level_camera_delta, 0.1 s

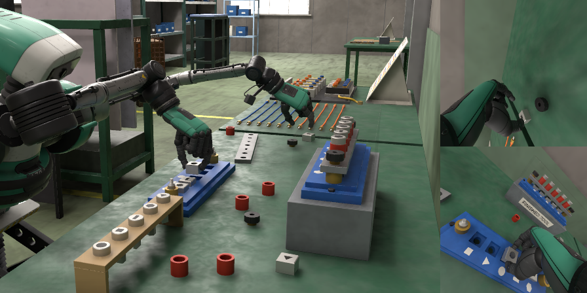R -57 352 1153, -1 100 -1, 95 1 -31, 14, tips 15 26 124, 15 66 125, 6 45 63, -10 43 56, -22 42 51. L 245 342 1549, 31 81 49, -85 0 53, 28, tips 15 -17 124, 15 -76 125, 6 -44 74, -10 -40 66, -21 -39 60. Base. Camera 410, 0 26 97, 100 0 0

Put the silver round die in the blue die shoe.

R498500500500500500486t501515496i502485496m500499501r500499500l500500500 L523501534505502496499t500500500i500500500m500500499r500500500l500500500 B500500500
